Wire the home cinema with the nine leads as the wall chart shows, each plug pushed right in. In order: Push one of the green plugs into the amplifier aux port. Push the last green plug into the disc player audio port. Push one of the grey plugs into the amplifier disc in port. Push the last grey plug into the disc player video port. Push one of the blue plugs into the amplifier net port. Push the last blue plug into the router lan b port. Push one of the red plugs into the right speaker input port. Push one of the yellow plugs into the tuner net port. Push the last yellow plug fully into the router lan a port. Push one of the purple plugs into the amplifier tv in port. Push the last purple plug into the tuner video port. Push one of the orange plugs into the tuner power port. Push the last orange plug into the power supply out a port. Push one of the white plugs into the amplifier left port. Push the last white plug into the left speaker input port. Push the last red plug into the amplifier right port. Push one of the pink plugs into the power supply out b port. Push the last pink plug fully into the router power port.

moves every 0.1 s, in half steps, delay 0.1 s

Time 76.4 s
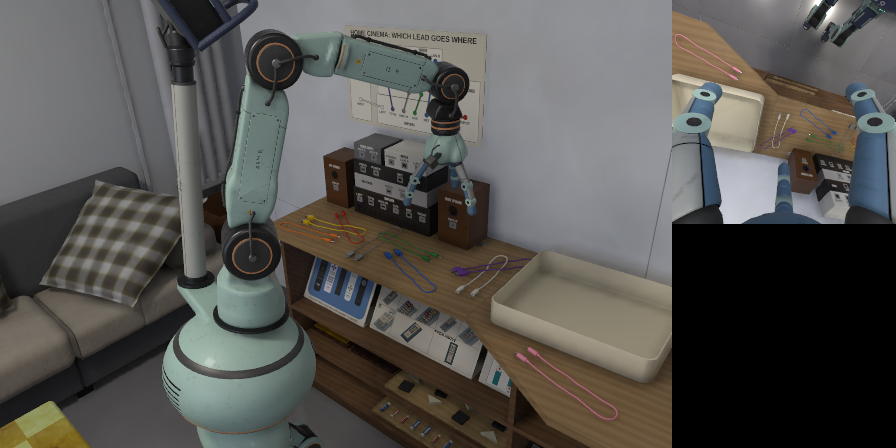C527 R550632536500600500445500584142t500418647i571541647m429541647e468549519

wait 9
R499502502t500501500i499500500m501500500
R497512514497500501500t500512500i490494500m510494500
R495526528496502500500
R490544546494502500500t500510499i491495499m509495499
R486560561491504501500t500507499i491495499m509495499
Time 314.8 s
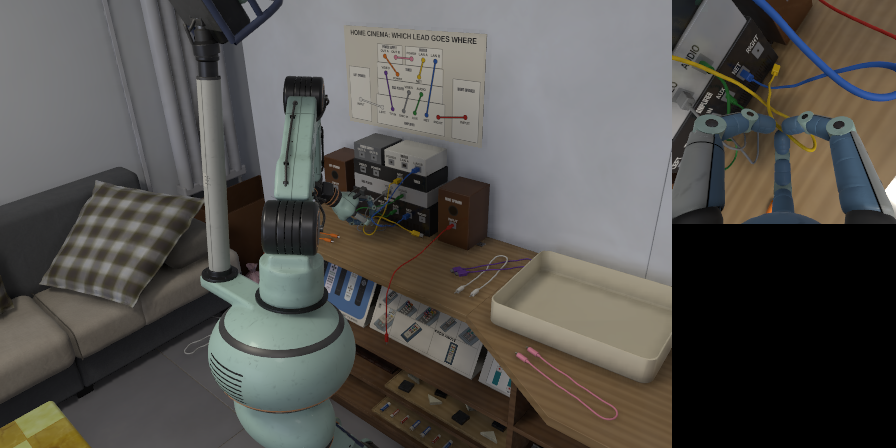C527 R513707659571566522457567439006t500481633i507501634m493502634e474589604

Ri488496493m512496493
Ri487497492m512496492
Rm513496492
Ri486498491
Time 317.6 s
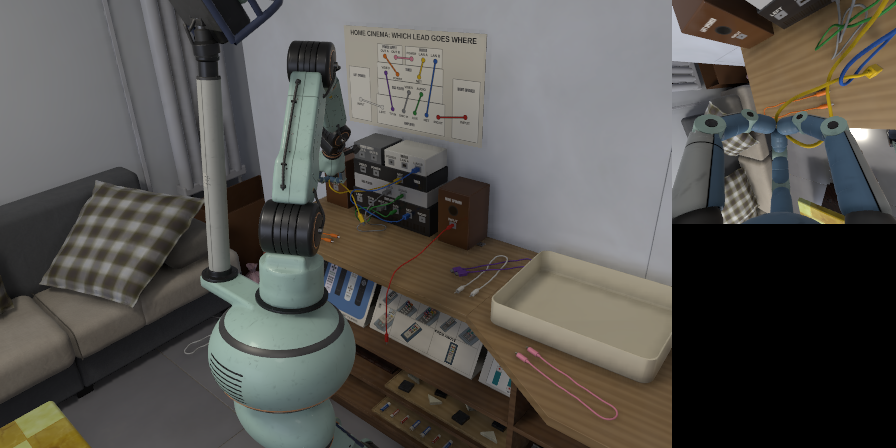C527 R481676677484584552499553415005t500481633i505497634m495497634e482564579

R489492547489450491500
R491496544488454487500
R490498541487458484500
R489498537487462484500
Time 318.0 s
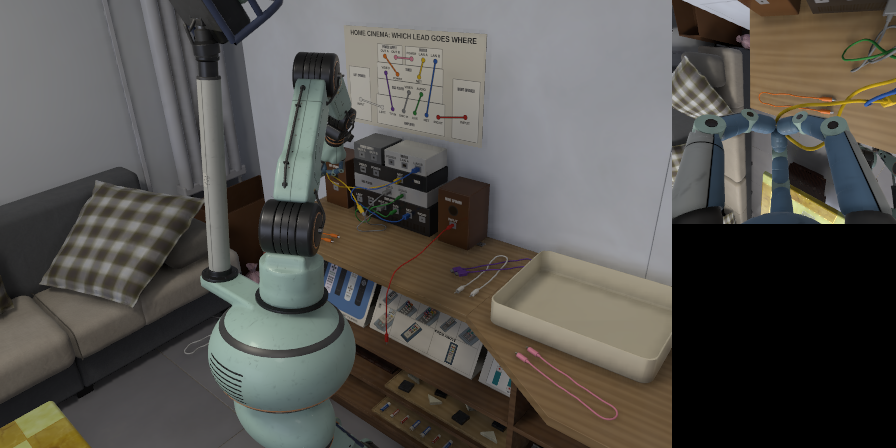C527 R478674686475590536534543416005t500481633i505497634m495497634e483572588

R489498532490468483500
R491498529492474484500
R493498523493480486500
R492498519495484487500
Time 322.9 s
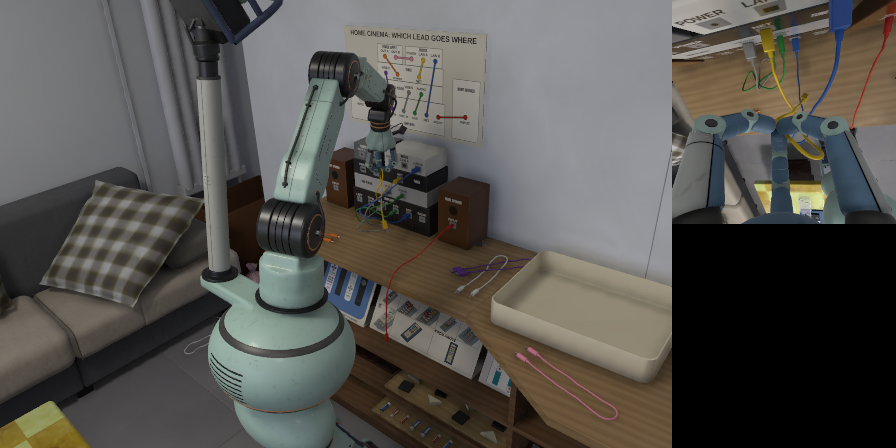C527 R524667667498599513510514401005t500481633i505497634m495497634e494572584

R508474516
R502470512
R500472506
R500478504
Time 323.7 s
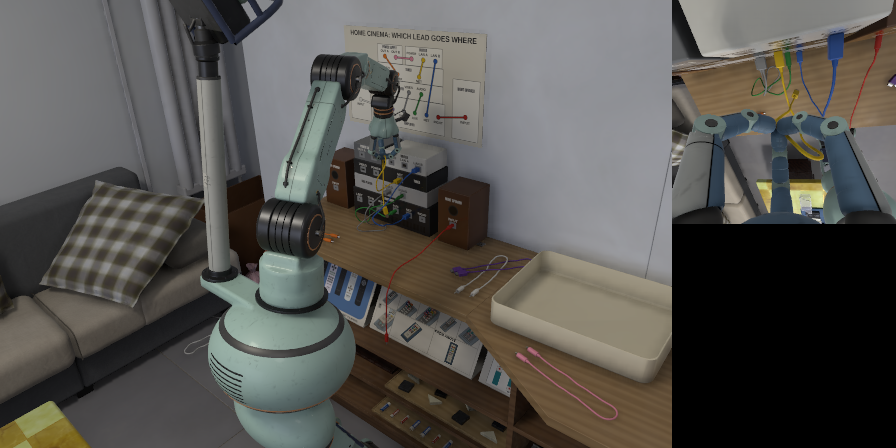C527 R526659672499599514510514401005t500481633i505497634m495497634e495574586

hold
hold
hold
hold
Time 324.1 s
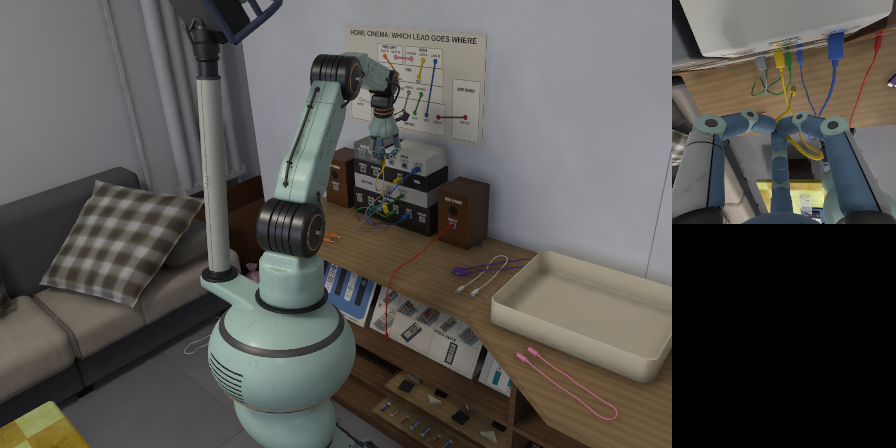C527 R526659672499599514510514401005t500481633i505497634m495497634e495574586

hold
hold
hold
hold
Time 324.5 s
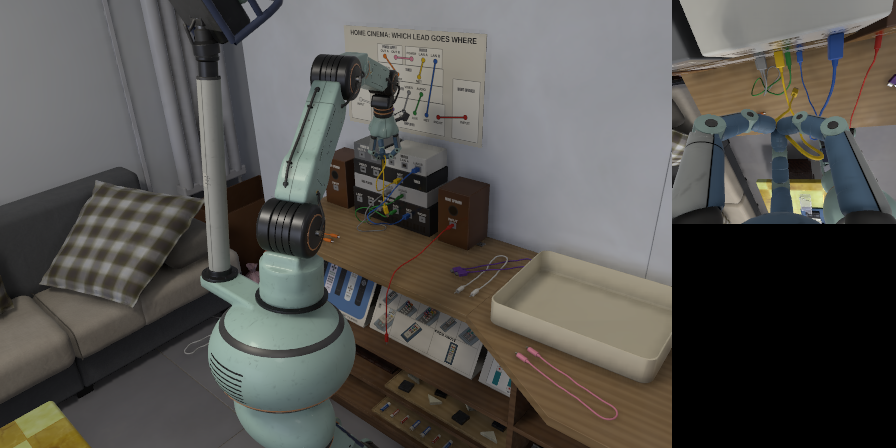C527 R526659672499599514510514401005t500481633i505497634m495497634e495574586

hold
hold
hold
hold
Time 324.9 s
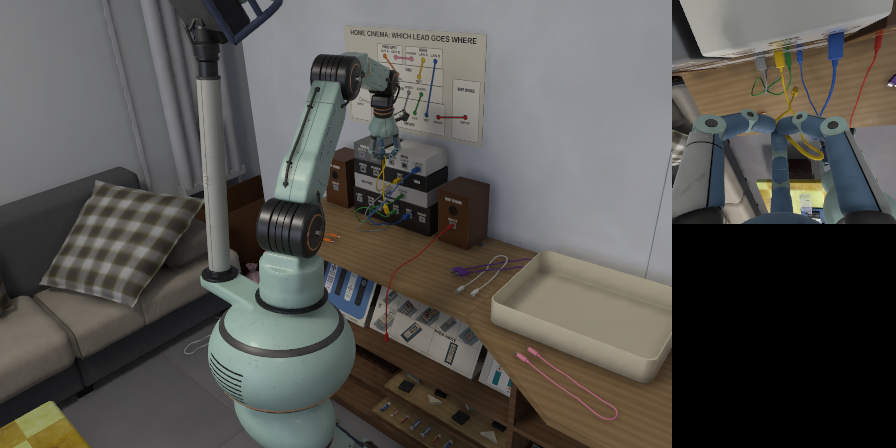C527 R526659672499599514510514401005t500481633i505497634m495497634e495574586

hold
hold
hold
hold
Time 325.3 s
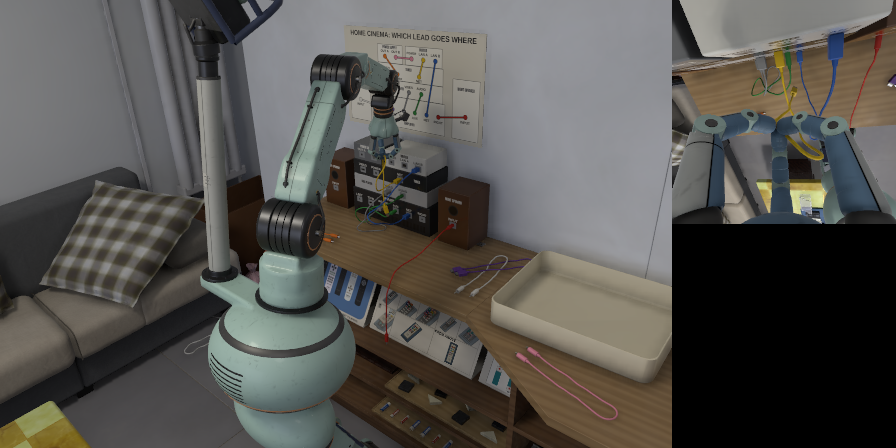C527 R526659672499599514510514401005t500481633i505497634m495497634e495574586

hold
R491498496500498500500
R480494492499496502500
R465490486497492501500
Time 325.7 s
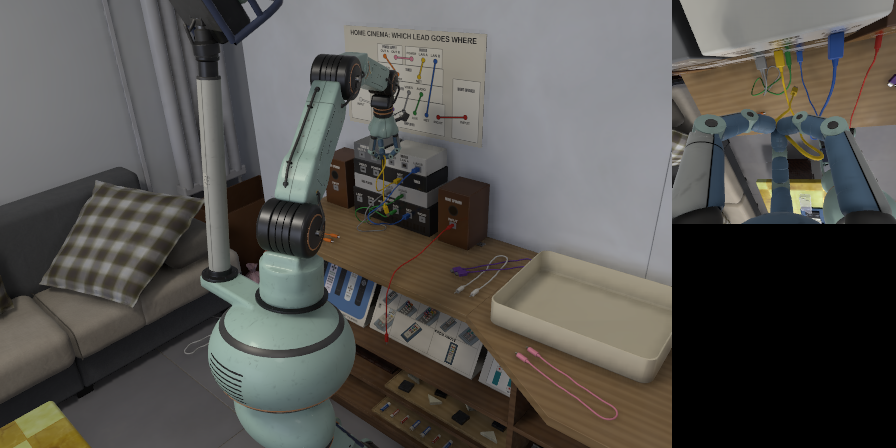C527 R525659672498599514511514402005t500481633i505497634m495497634e495573585

R453490483497488503500
R444490484497486503500
R435488489497482503500
R431490500497478503500
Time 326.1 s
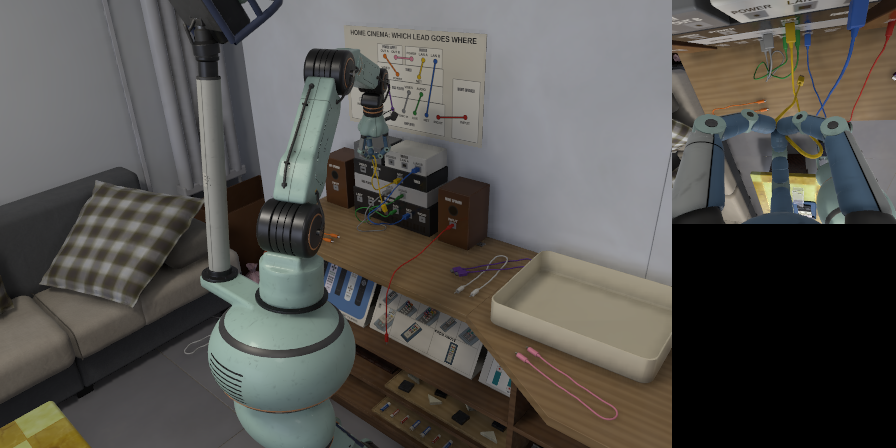C527 R516657668496599512518512402005t500481633i505497634m495497634e491569583

R429496510498478504500
R434500525498478504500
R437502537501478503500
R443508546503478503500
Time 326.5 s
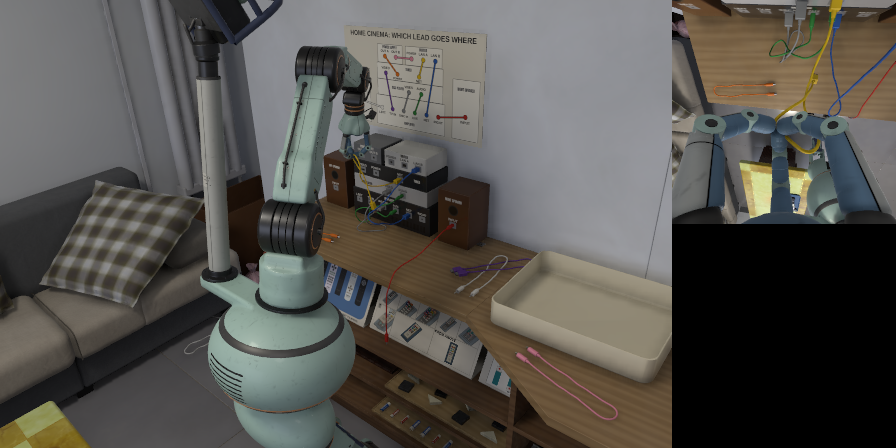C527 R500655670492599509534511407005t500481633i505497634m495497634e486569584

R447510550503478503500
R452516554504480502500
R458522556506482502500
R461526558506484502500
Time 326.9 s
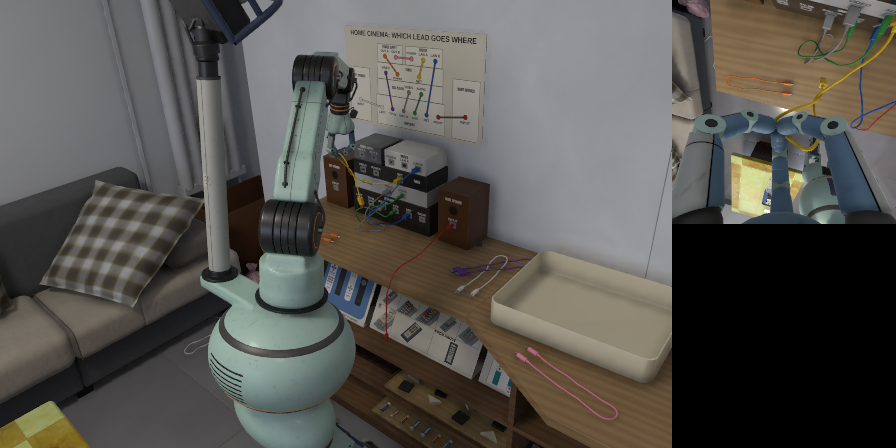C527 R489658681490599509548513414005t500481633i505497634m495497634e482575592

R468530558506486500500
R473534556506486500500
R481536553506488500500
R487536547506492500500
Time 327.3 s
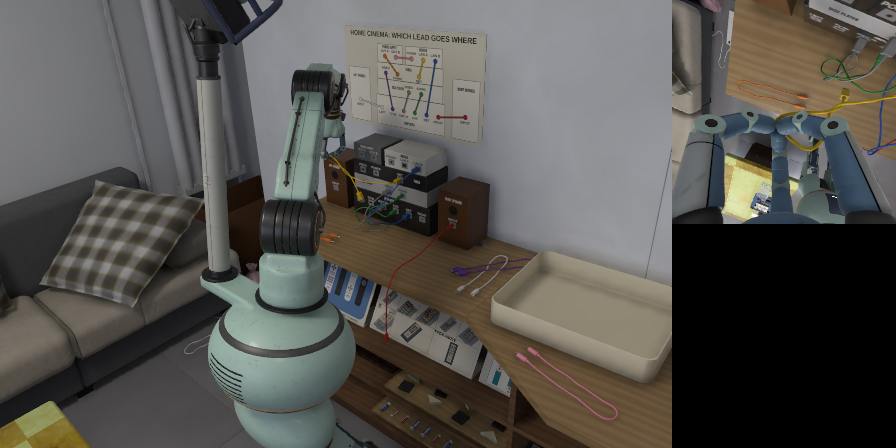C527 R481665695487599512559517421005t500481633i505497634m495497634e479589604

R490532539506494500500
R493526532506494500500
R495522528504494500500
R497518523
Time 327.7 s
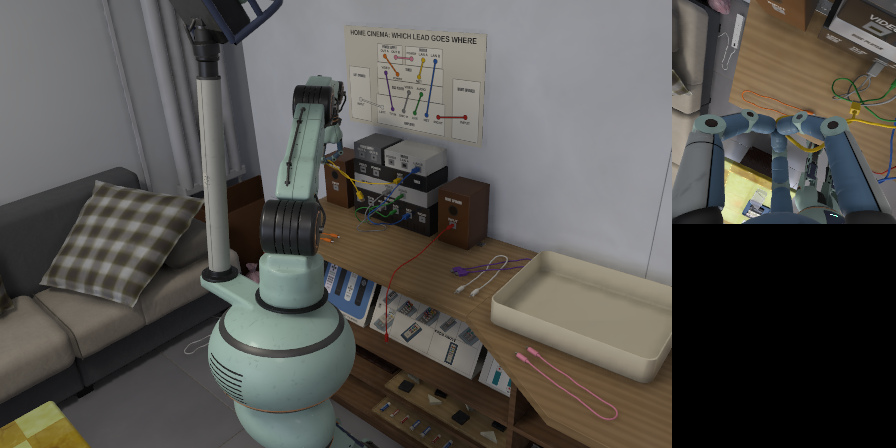C527 R479672703487598515563520425005t500481633i505497634m495497634e479599609

R498514516502498501500
R498508510
R500502504503500499500
R500500500
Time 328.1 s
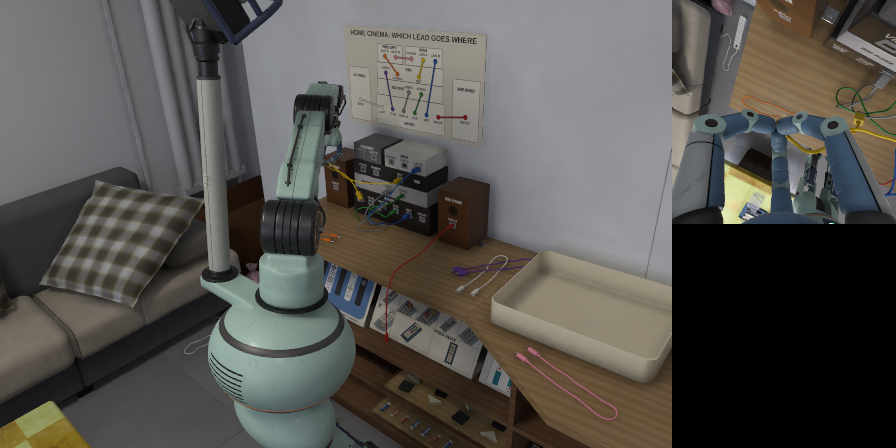C527 R479674706486598515564521426005t500481633i505497634m495497634e478602611

hold
hold
hold
hold
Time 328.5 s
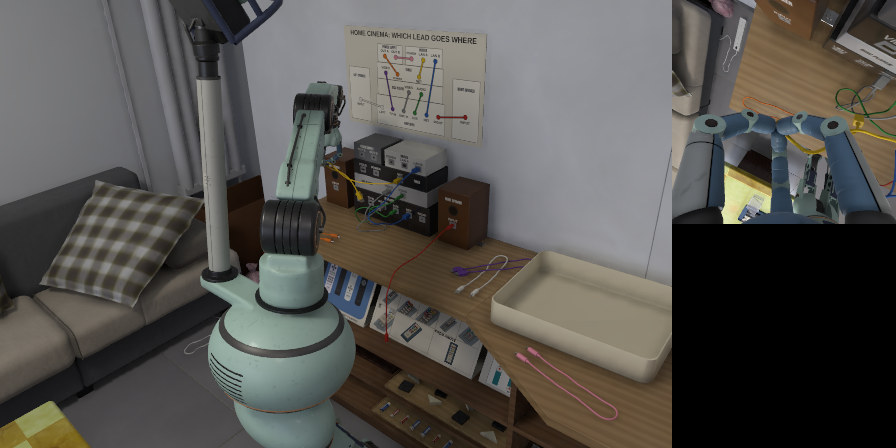C527 R479674706487598516564521426005t500481633i505497634m495497634e478602610

hold
hold
hold
hold
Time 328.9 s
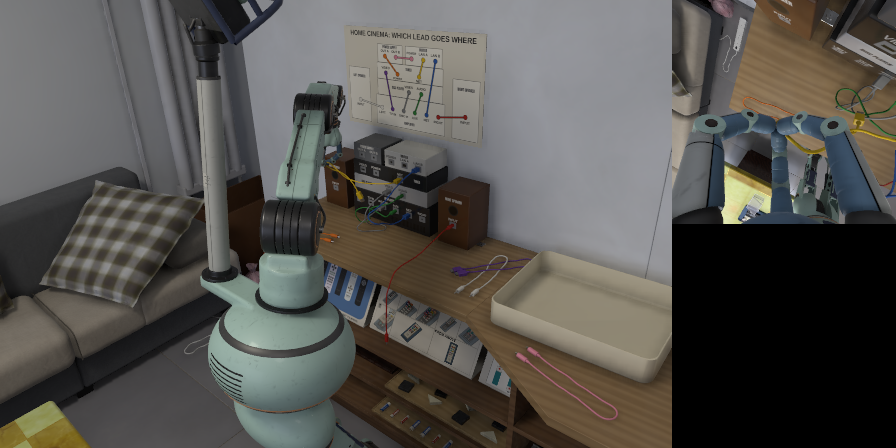C527 R479674706487598516564521426005t500481633i505497634m495497634e478602610

hold
hold
hold
hold
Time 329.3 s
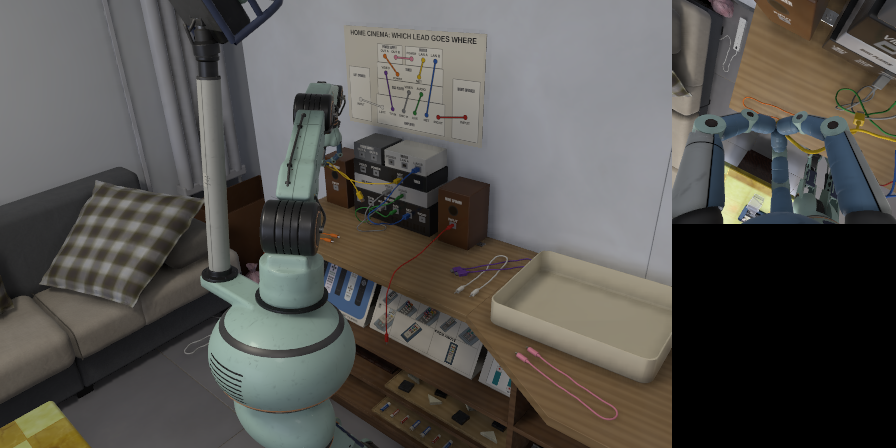C527 R479674706487598516564521426005t500481633i505497634m495497634e478602610

hold
hold
hold
hold
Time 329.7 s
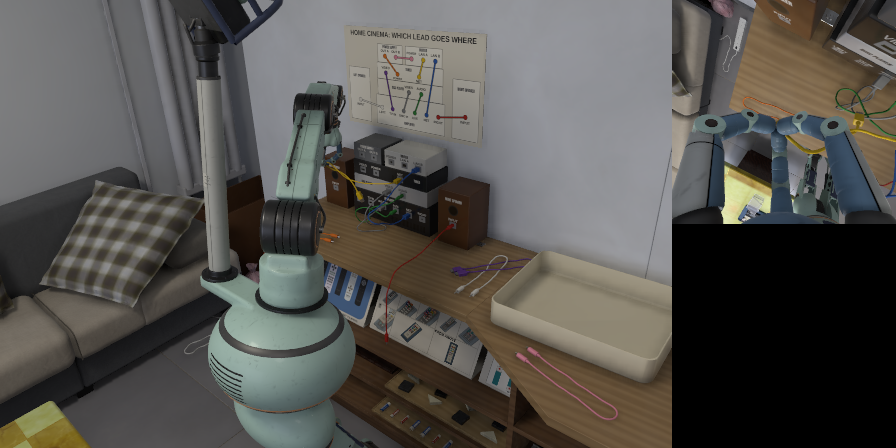C527 R479674706487598516564521426005t500481633i505497634m495497634e478602610

R499502491499504502500
R499506480497508501500
R501508470498510499500
R501512461496514498500
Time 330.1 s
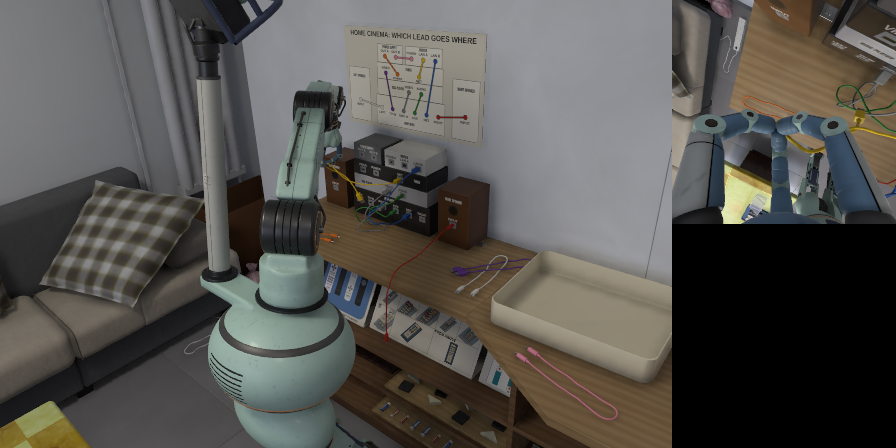C527 R479675704487598516562521424005t500481633i505497634m495497634e479599609

R501516455497516501500
R503522451497518501500
R506526453498520499500
R507528455500522500500
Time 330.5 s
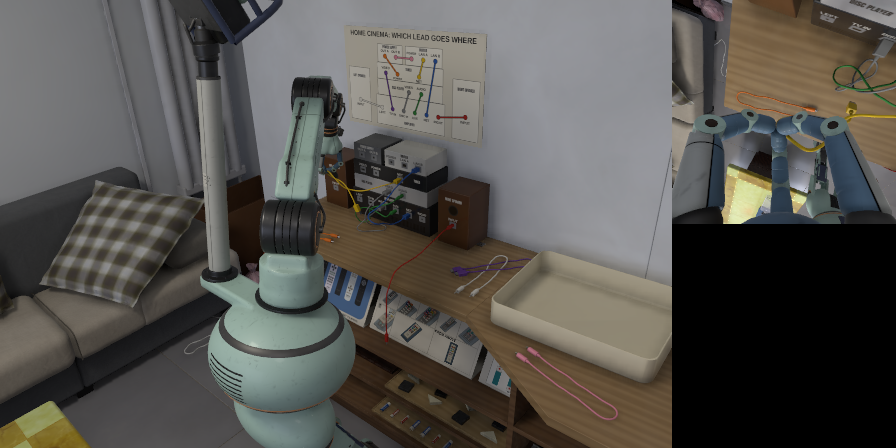C527 R479679694489598516551519416005t500481633i505497634m495497634e479587602

R510530459501520498500
R515530463501520498500
R514530471502518501500
R514528476502516501500
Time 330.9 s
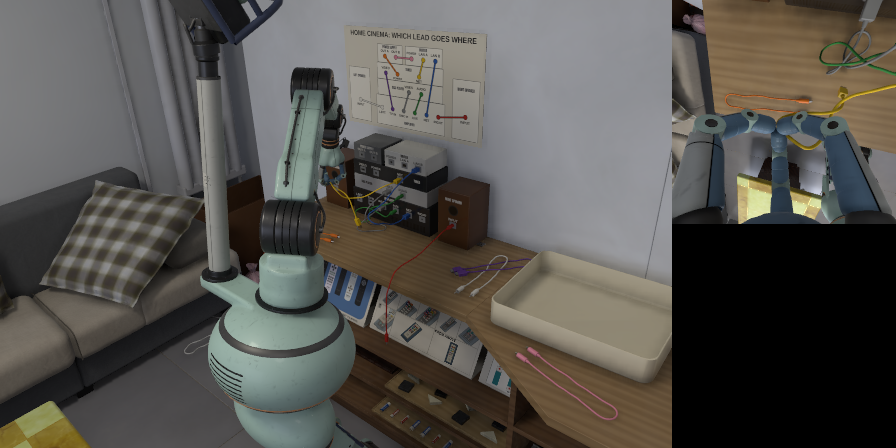C527 R481685686492598518539520410005t500481633i505497634m495497634e480582598

R512522481500512500500
R509518484500510500500
R507516488501508498500
R506512491503506499500
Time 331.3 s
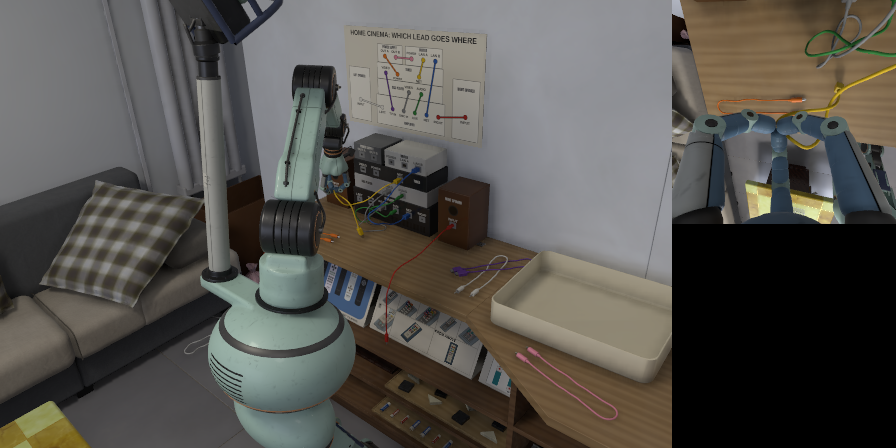C527 R484690682493598519529521407005t500481633i505497634m495497634e481581597

R504506495500504500500
hold
hold
hold
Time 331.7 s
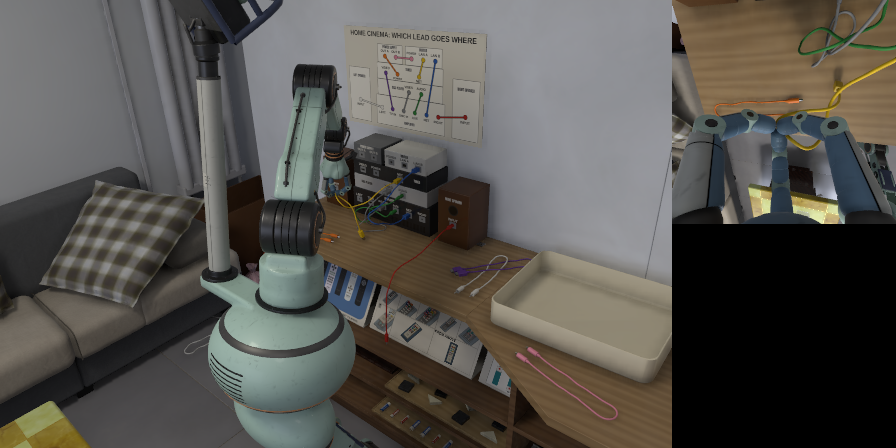C527 R485691681494598520526521406005t500481633i505497634m495497634e481581597

R504504495
R510510491
R515518489
R515524491
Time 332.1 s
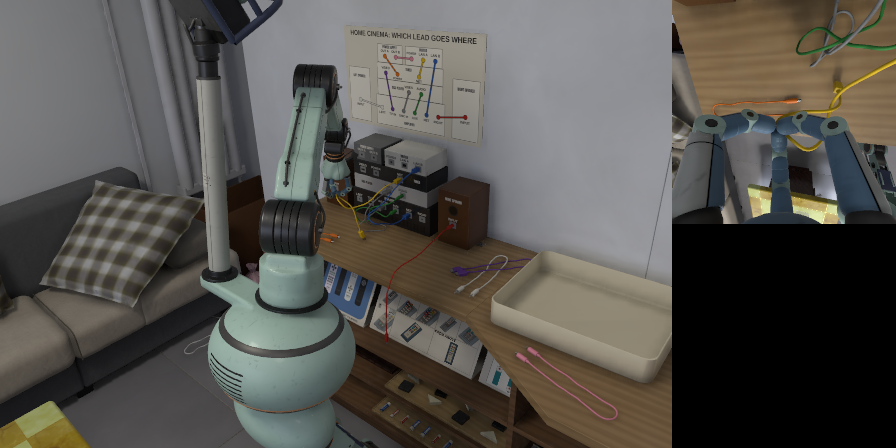C527 R486692680494598520526521406005t500481633i505497634m495497634e482581597

R507528499
R497530507
R490530513
R488530514
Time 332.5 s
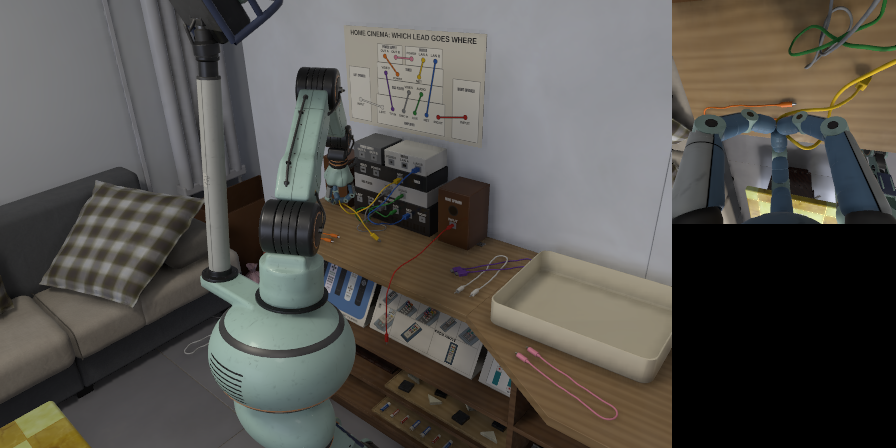C527 R488698679494598520526521406005t500481633i505497634m495497634e483583599

R488528513
R488530513
R488530513
R490530513
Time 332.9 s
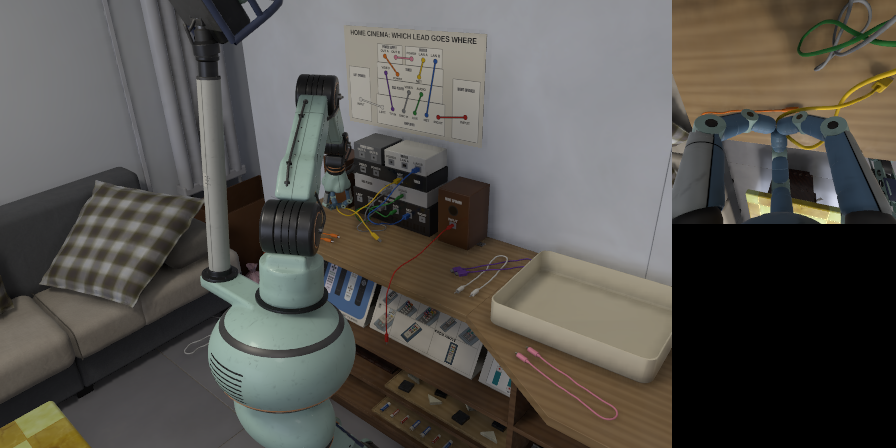C527 R485706682494598520526521406005t500481633i505497634m495497634e482590603

R491532511
R493532508
R495528507
R498526506
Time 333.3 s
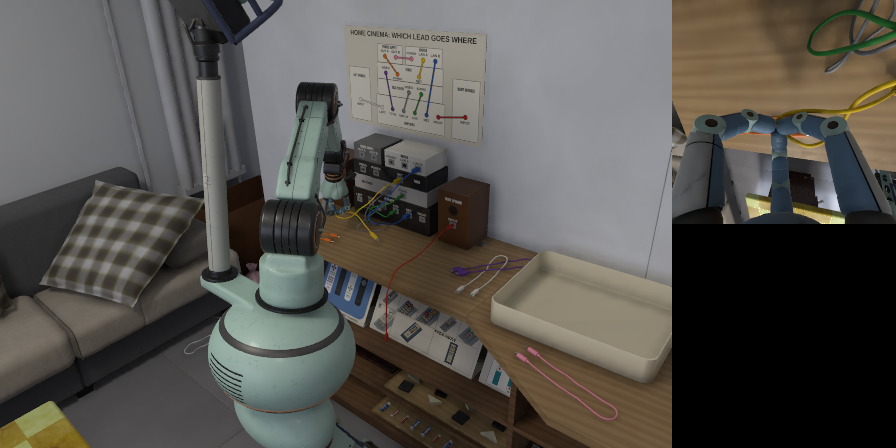C527 R483712685494598520526521406005t500481633i505497634m495497634e481594606

R498522504
R499514502
hold
R500502500
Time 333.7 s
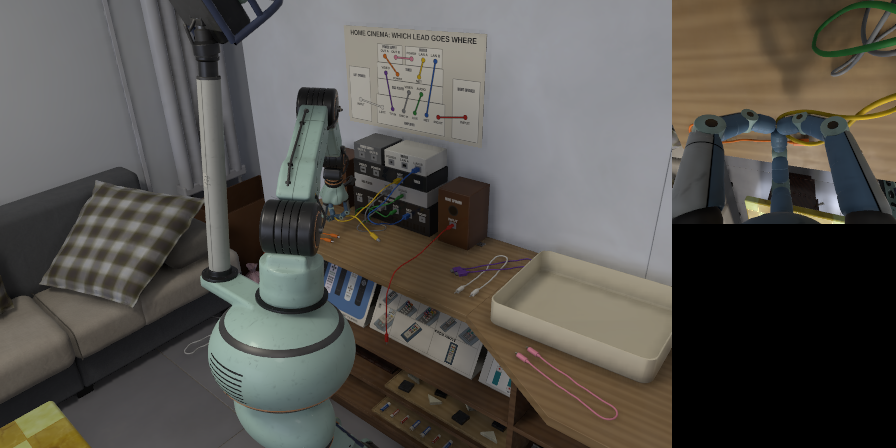C527 R483716685494598520526521406005t500481633i505497634m495497634e481597608

hold
hold
Ri514512498m486512498
Ri516515497m483515498
Ri517517497m483517498
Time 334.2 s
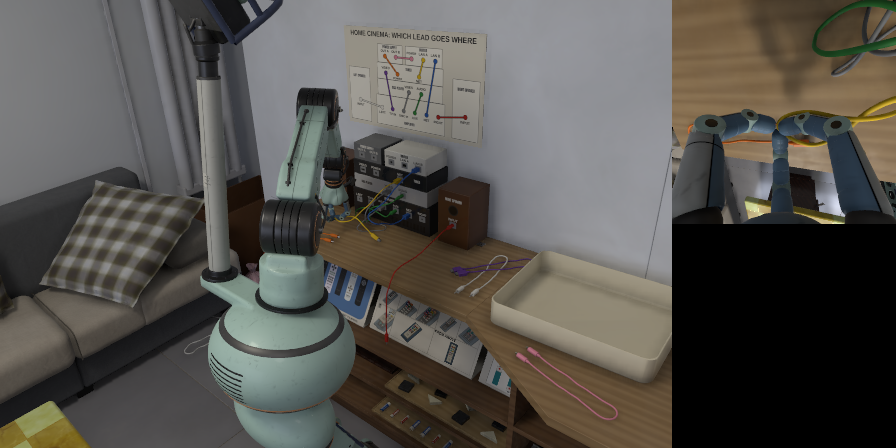C527 R483717685494598520526521406015t500481633i513505632m487505631e481598608

Ri511512498m493508500
R500492504m501501501
R499480508i502503500m504497502
R494464509i500500501
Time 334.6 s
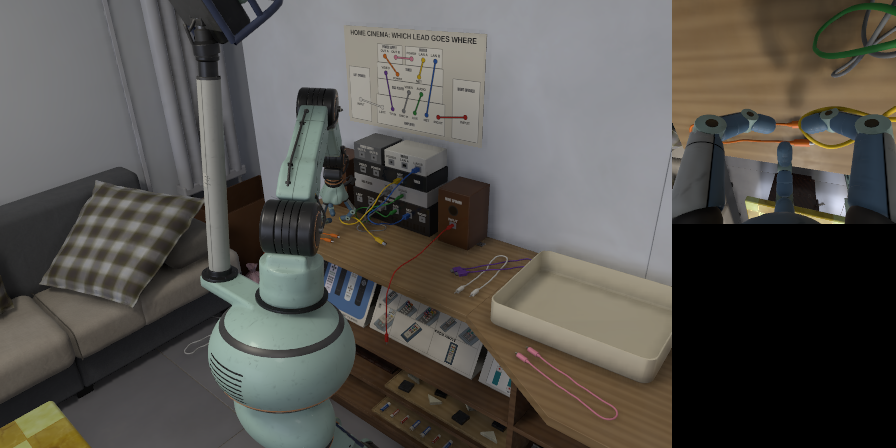C527 R483715686494598520526521406030t500481633i523517630m481512632e481597608

R488450508i498498501
R484444508i496496502m501499500
R480444507i495495502
R477442508i495495501
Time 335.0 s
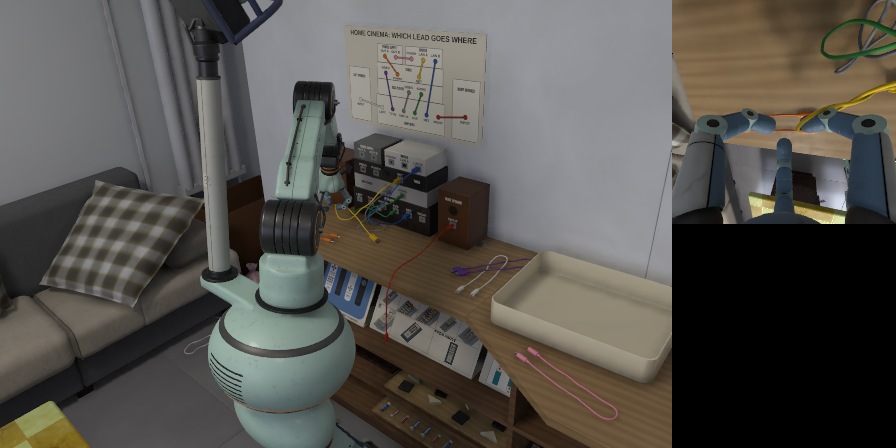C527 R479703688494598520526521406026t500481633i521513632m483510633e479591605

R475442507
R478450506
R481454505
R483464504i499499500
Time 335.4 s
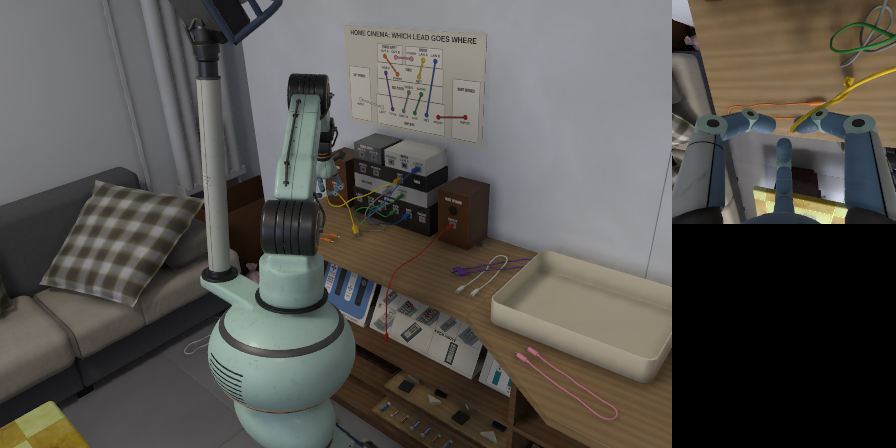C527 R475693689494598520526521406023t500481633i517510632m483510633e477587602

R488472502
R495486502
R497496501
hold
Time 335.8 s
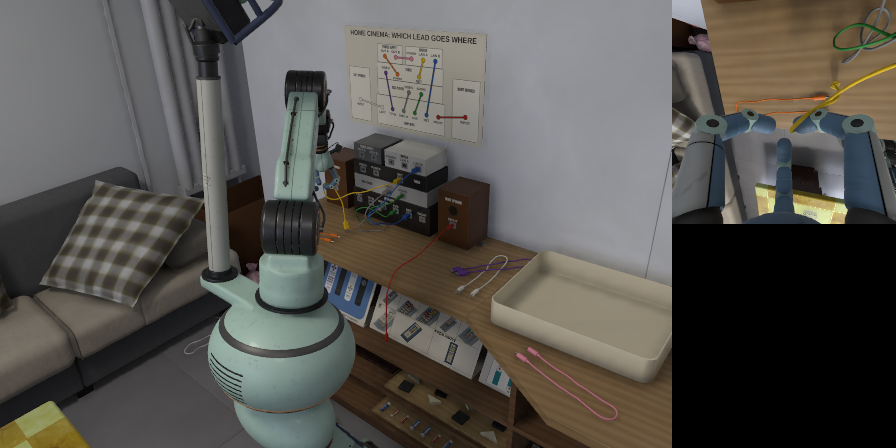C527 R473688690494598520526521406022t500481633i517510633m483510633e475585601

R500500500
hold
hold
hold
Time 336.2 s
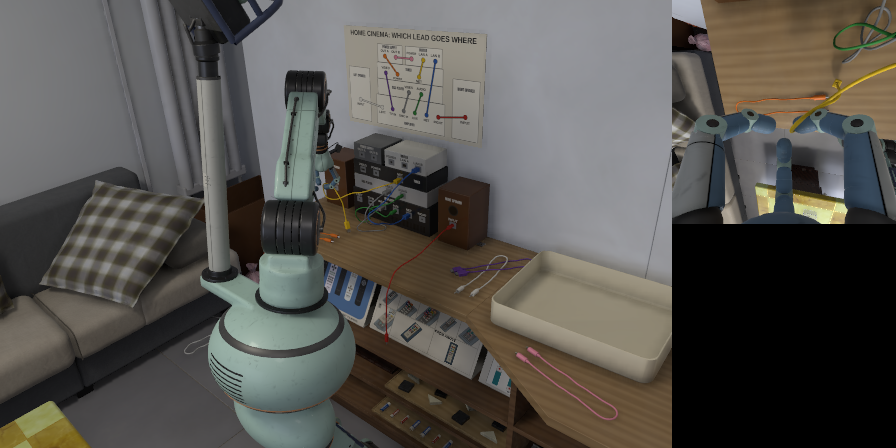C527 R473688690494598520526521406022t500481633i517510633m483510633e475585601

hold
hold
hold
hold
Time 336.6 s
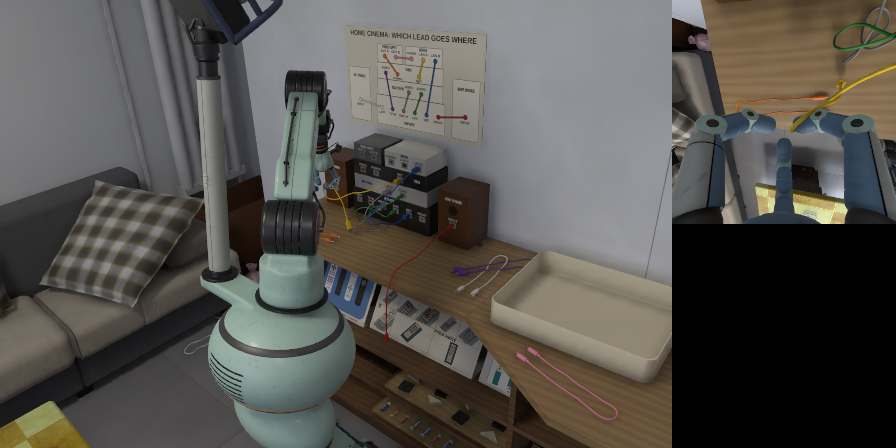C527 R473688690494598520526521406022t500481633i517510633m483510633e475585601

hold
hold
hold
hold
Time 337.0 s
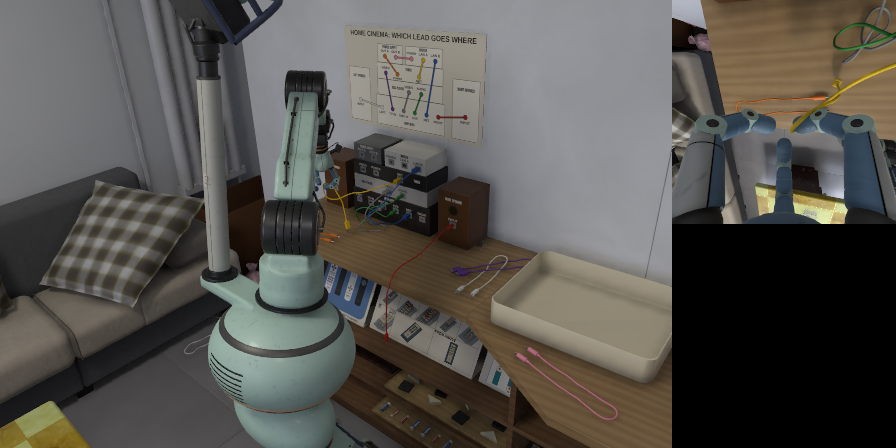C527 R473688690494598520526521406022t500481633i517510633m483510633e475585601

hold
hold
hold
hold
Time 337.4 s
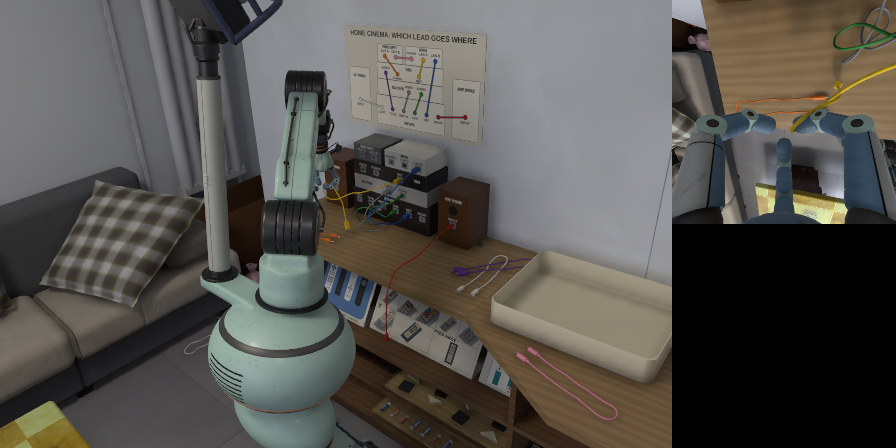C527 R473688690494598520526521406022t500481633i517510633m483510633e475585601

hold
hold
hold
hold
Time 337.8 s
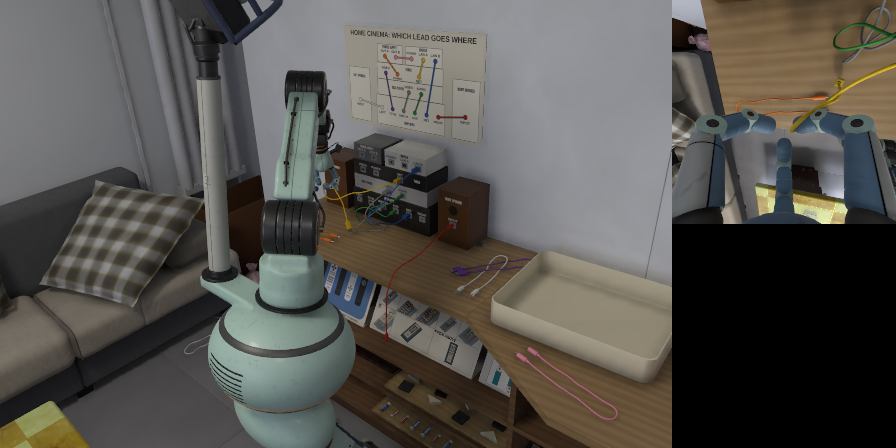C527 R473688690494598520526521406022t500481633i517510633m483510633e475585601

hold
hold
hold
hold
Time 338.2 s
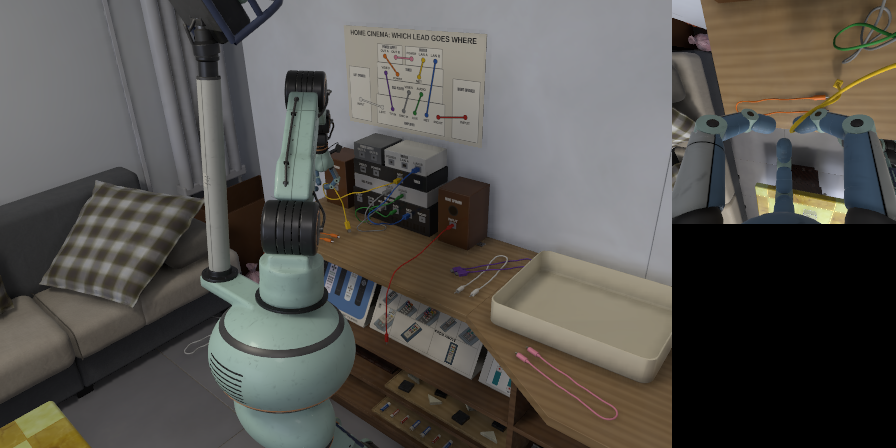C527 R473688690494598520526521406022t500481633i517510633m483510633e475585601

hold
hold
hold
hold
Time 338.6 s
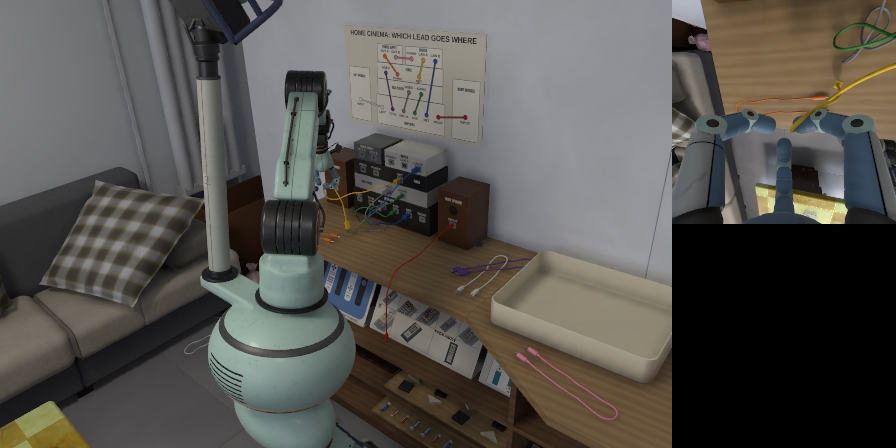C527 R473688690494598520526521406022t500481633i517510633m483510633e475585601

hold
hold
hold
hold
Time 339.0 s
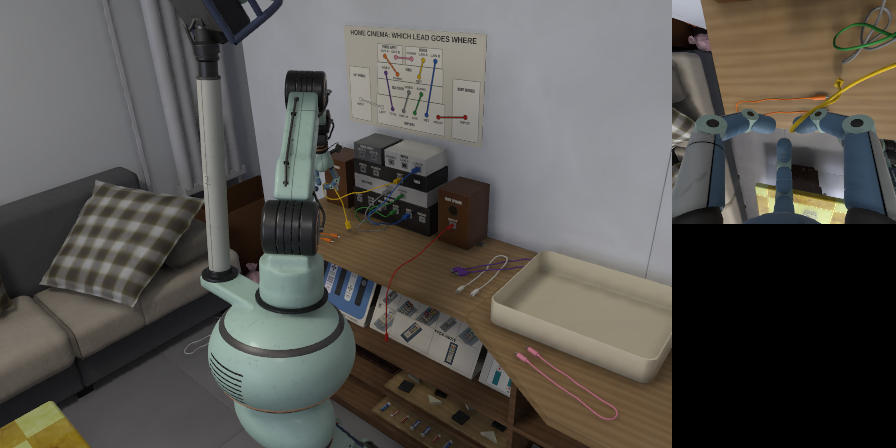C527 R473688690494598520526521406022t500481633i517510633m483510633e475585601

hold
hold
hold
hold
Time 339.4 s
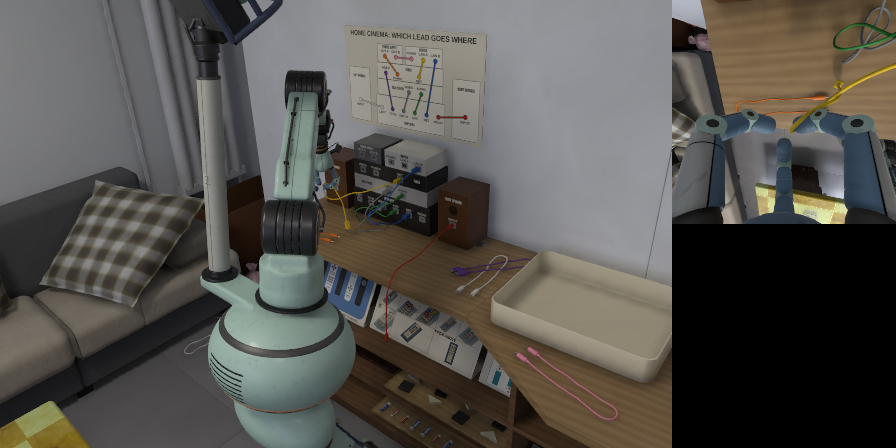C527 R473688690494598520526521406022t500481633i517510633m483510633e475585601

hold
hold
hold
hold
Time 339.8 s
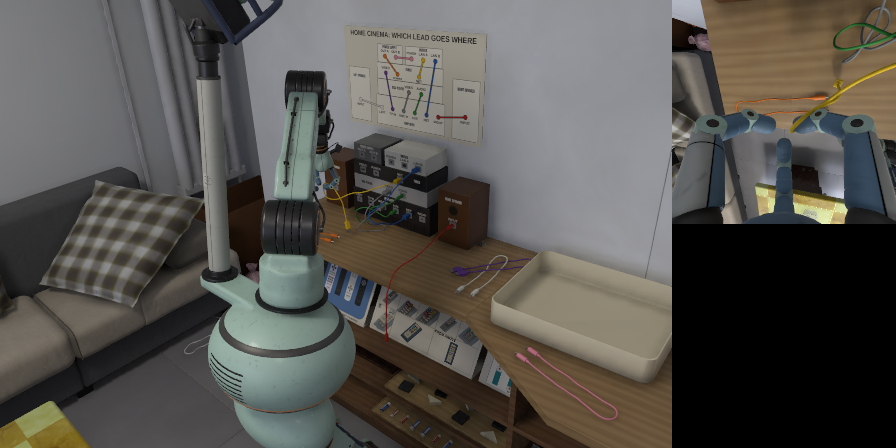C527 R473688690494598520526521406022t500481633i517510633m483510633e475585601

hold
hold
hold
R506500490
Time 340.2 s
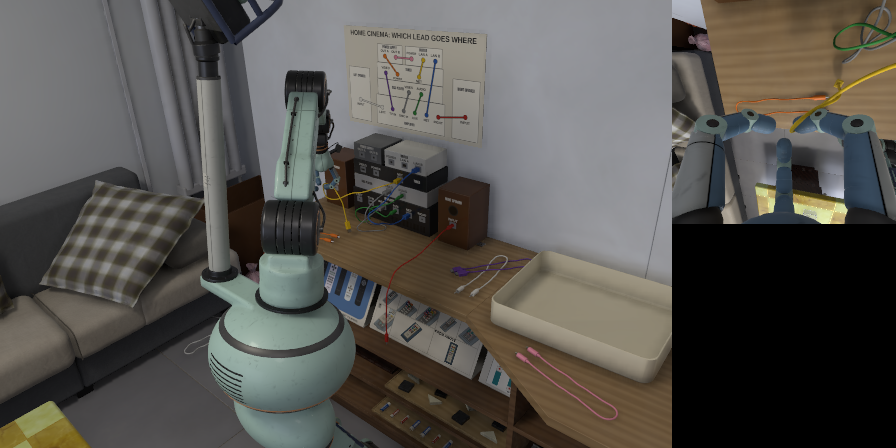C527 R473688690494598520526521406022t500481633i517510633m483510633e475585601

R513498479
R518498471
R521496465
R521498463
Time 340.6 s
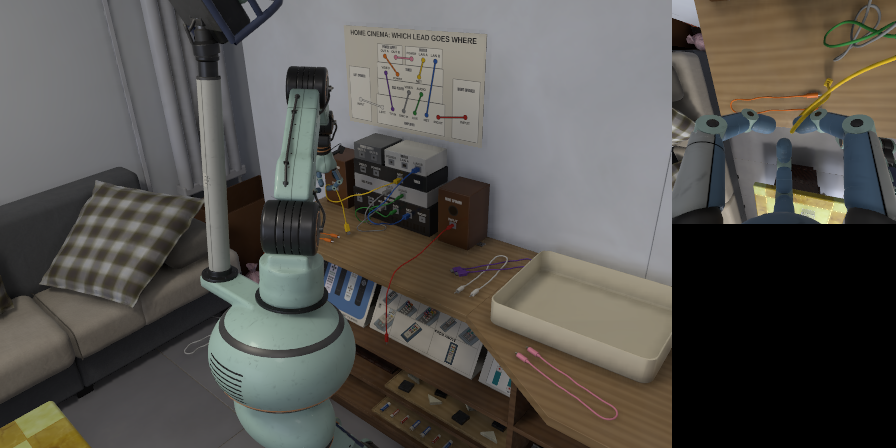C527 R476688685494598520526521406022t500481633i517510633m483510633e477582599

R521496463
R524498462
R524500462
R519510469
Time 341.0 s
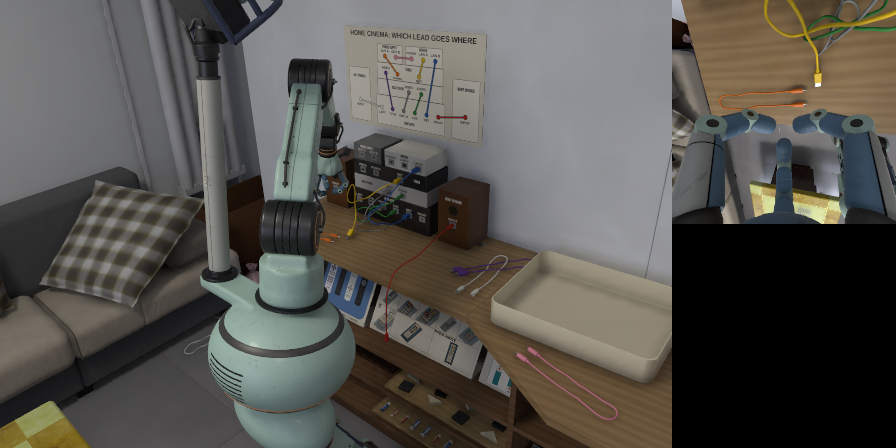C527 R481687676494598520526521406022t500481633i517510632m483510633e480575592

R514522477
R504532491
R494536504
R487538512
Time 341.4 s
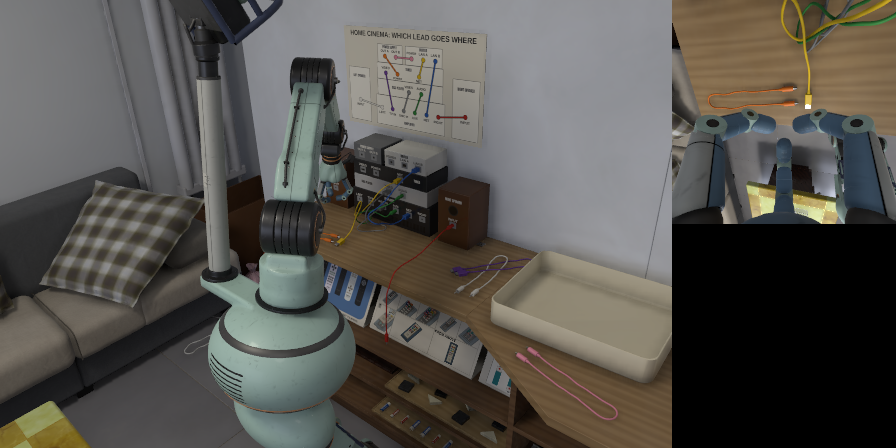C527 R483692673494598520526521406022t500481633i517510632m483510633e481576593

R482536517
R482536518
R482536518
R482536518
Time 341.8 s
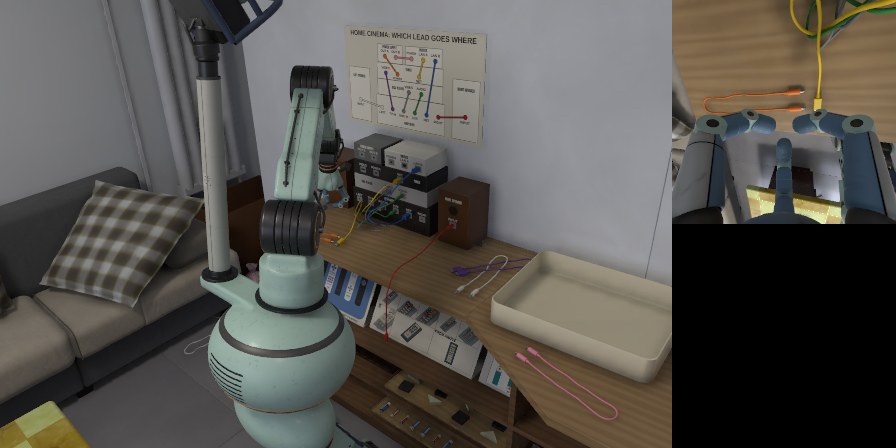C527 R479700677494598520526521406022t500481633i517510632m483510633e480581598

R482536517
R485536516
R489538511
R493536508
